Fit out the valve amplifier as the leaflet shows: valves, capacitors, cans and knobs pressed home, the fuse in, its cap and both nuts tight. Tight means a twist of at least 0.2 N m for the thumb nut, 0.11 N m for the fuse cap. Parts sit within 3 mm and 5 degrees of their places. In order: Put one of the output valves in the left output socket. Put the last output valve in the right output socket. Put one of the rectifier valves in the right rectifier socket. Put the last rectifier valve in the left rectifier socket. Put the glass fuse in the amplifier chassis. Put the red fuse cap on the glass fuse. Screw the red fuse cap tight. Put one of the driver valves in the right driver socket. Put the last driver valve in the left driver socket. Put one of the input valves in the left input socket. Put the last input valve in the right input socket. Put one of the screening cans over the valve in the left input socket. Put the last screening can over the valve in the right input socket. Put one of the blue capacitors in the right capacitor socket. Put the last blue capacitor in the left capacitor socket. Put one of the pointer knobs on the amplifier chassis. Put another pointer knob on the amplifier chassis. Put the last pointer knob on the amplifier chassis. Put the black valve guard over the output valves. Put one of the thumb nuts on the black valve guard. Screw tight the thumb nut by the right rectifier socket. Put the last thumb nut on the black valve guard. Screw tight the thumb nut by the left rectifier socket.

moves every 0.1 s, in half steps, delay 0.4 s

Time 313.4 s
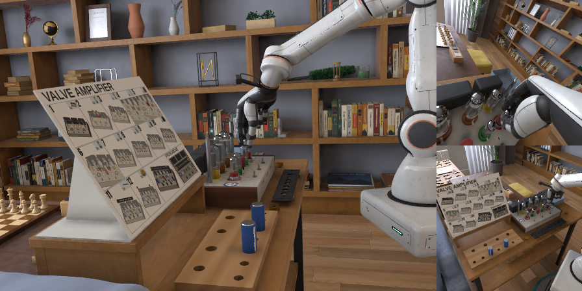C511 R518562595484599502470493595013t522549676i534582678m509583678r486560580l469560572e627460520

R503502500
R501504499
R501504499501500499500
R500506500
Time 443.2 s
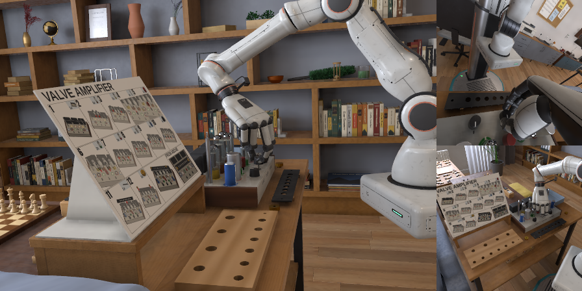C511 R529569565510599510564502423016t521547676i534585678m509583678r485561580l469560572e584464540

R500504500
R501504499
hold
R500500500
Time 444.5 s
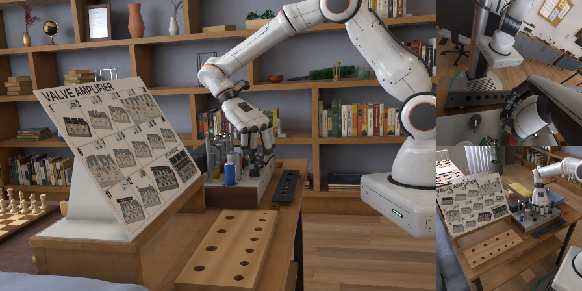C511 R528571565510599510564502423016t521547676i534585678m509583677r486561579l469560572e583464541

R500508500
R500510500
R500512500
R500516500
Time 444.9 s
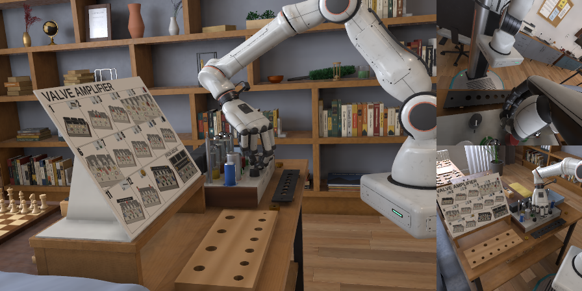C511 R528572565510599510563502423016t521547676i534585677m508583677r486561579l469560572e583465541

R500518500
R501520501t503528490i497487496
R501522501
R500524500
hold
R501524501500500500500
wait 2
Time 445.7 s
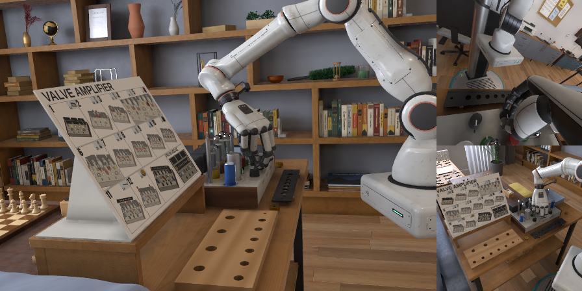C511 R528573564509599510563502423016t522547676i534585678m508583676r486561579l469560572e582465541

R501518499
R501512499
R501506499
R501502499
R501500499
R501498499
R503498500
R503496500
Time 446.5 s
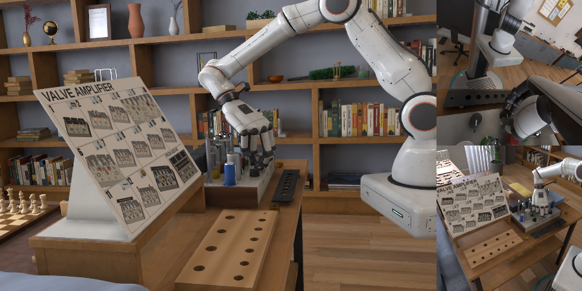C511 R528573565510599510563502423016t522547676i534585678m508583677r486561579l469560572e582465541

hold
R501494499
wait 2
R501496499t502521493i498489496m500490496
R501498499t501507498i499496499m500497499
Rt500499500i500501500m500501500
Rt500499500i500501500m500502500
Rt500499500i500502500m500502500
R503500500t500498500i500502500m500502500
Rt500497500i500503500m500503500
hold
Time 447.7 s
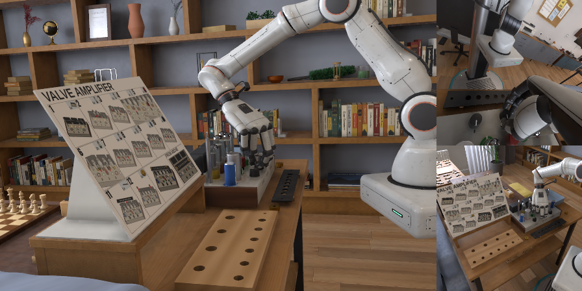C511 R528572565510599510563502423020t521545676i534587678m508585677r486561579l469560572e582465541

Rt500499500m500503500r500499502l500499502
Rr501495505l501497507
Rm500502500r500499507l500498505
R501500501r500499505l501498507
Rr499502506l501499506
Rl501498504
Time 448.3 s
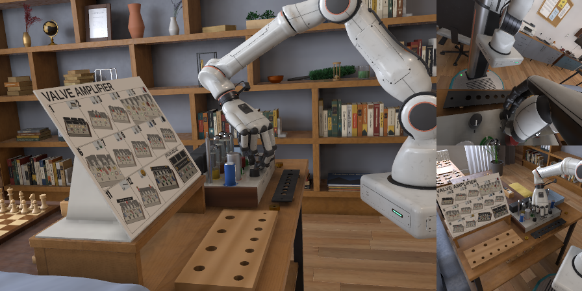C511 R528572565510599510563502423026t521542676i534591678m508588677r486561579l469560572e583465541

Rr500500503l500500502
Rr500499502l501500502
R501488499r500499502
R501468499r500499502
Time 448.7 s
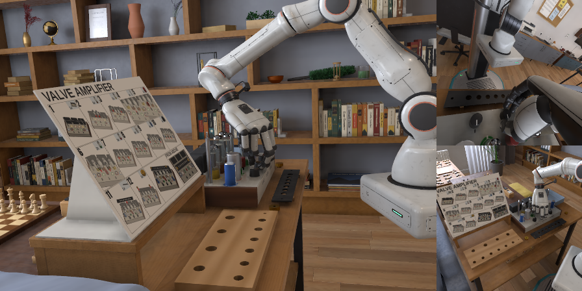C511 R528573565510599510563502423027t521542676i534591678m508590677r486559588l469556581e583465541

R511458497500494500500t500494501i500505500m501506501r500499502
R531462493497482500500
R543474491496472502500t500495500i500505500m500505500
R545488489493468502500t500493500i500507500m500507500
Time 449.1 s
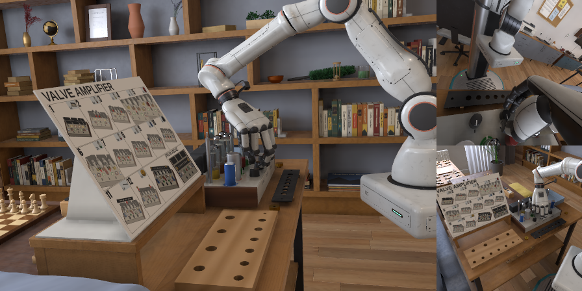C511 R528572565510599510563502423027t521542676i534591678m508591677r486558592l470556585e583464541

R546496488494466500500t500497500i500503500m500503500
R548500489496466499500t501493500i500507500m500507500
R548504489493466499500t501497500i500503500m500502500
R548512489491468498500t500493500i500507500m500507500
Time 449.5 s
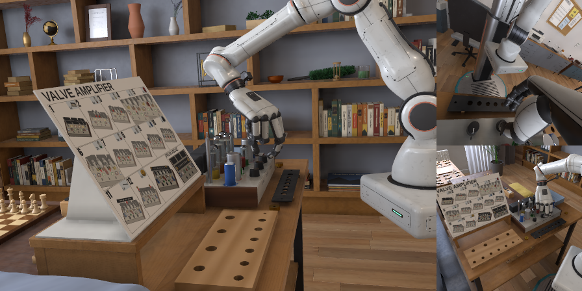C511 R535564564506599509575502433039t521536677i534596678m509597678r486557594l470556585e589460538

R545526489494470497500t500498500i500502500m500502500
R539544490497474497500t500493500i500507500m500507500
R532548491498480496500t500497500i500502500m500502500
R524538495498486496500t500492500i500507500m500507500
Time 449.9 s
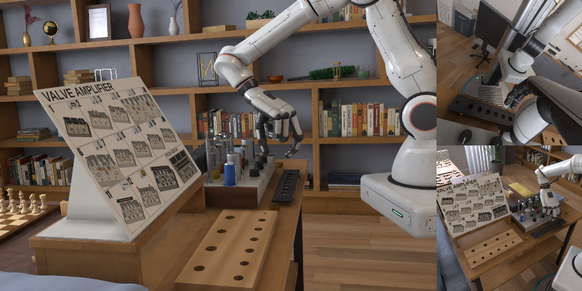C511 R544565562503600505589500455052t521530677i534603678m509603678r486557594l470556585e596456533

R514520497499492499500t500489500i500510500m500510500
R507508498t500489500i500511500m500511500
hold
hold
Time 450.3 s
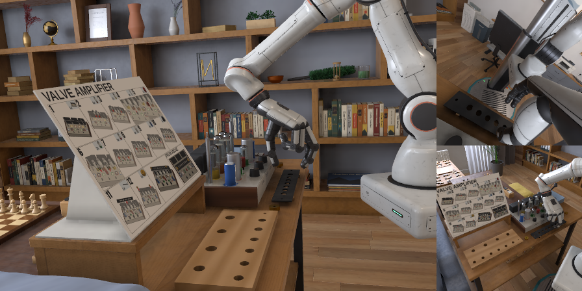C511 R552574560504600503596497472064t521524677i534609678m509609678r486557594l470556585e598455531

hold
R504502501t500496500i500504500m500504500
R508506500t500497500i500503500m500503500
R510514498t500493500i500507500m500507500
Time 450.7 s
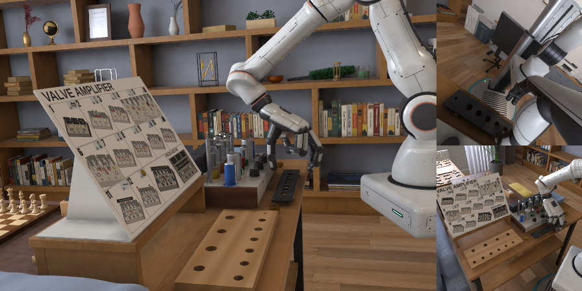C511 R553576560504600503597497474087t521513677i534620678m509621678r486557594l470556585e598455531

R510520498t500494500i500506500m500506500
R507524498
R503522500
R500518500
R501510501
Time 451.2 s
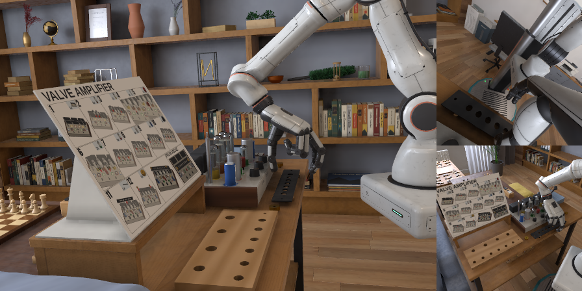C511 R554577560504600503597497474095t521508677i534625678m509625678r486557594l470556585e598455531

R503504500
hold
hold
R500498500
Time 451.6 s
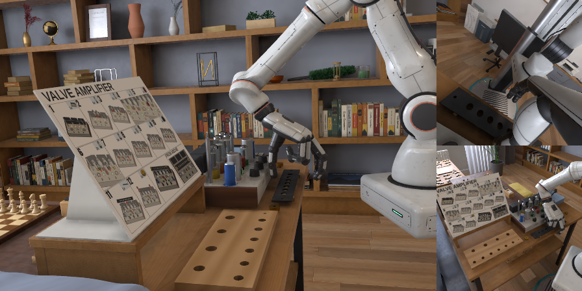C511 R555582560504600503596497474104t521504677i534629678m509629678r486557594l470556585e596456532

hold
R500504500
R499510499
R500512497
R501512499
